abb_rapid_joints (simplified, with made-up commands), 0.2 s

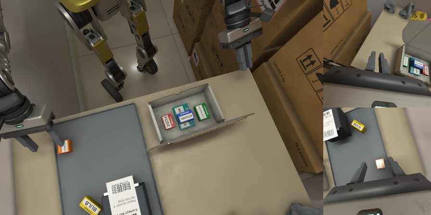R joints -11 33 25 124 26 -93 26, 366 -453 125, 43 -25 -87, -50 -86 0, 62. L joints 30 26 -37 101 17 -63 29, 576 135 133, 75 -18 -64, -24 -97 0, 11. Torso joints 467. Base. Camera 607 -250 642, -20 19 -96, 67 74 1
T_ROB_R: MoveAbsJ [-11.2,32.6,24.9,124.0,25.6,-93.5,26.1], v10, fine, tool0;
T_ROB_R: g_MoveTo 62.0;
T_ROB_L: MoveAbsJ [30.1,26.4,-37.2,100.8,17.1,-63.0,28.7], v10, fine, tool0;
T_ROB_L: g_MoveTo 11.1;
Set_torso [466.5];
Set_base [0.0,0.0,0.0];

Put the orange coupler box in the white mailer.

T_ROB_R: MoveAbsJ [-11.1,32.5,25.0,123.8,25.5,-93.6,26.4], v10, fine, tool0;
T_ROB_L: MoveAbsJ [30.1,26.3,-37.3,100.8,17.0,-63.1,28.7], v10, fine, tool0;
Set_base [-0.1,0.0,0.0];
